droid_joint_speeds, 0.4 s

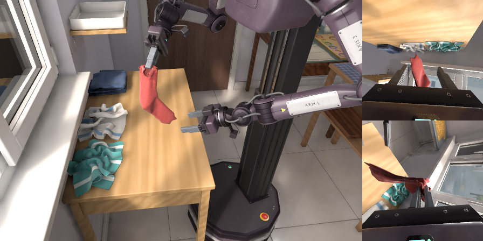R joints -10 20 -8 130 -57 -41 -49, 430 -38 1143, 54 61 -58, 39 43 82, 8. L joints -26 42 -41 108 8 2 -163, 330 65 951, 67 -60 -43, 65 76 -4, 74. Torso joints 943. Base. Camera 633 753 1577, -29 -72 -64, -93 37 0

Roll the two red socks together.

[-0.01, 0.00, 0.01, 0.00, 0.01, 0.02, -0.03, 0.93, 0.02, 0.01, 0.00, 0.00, -0.03, -0.01, 0.00, 0.30, 0.000, 0.000, 0.000, 0.000]
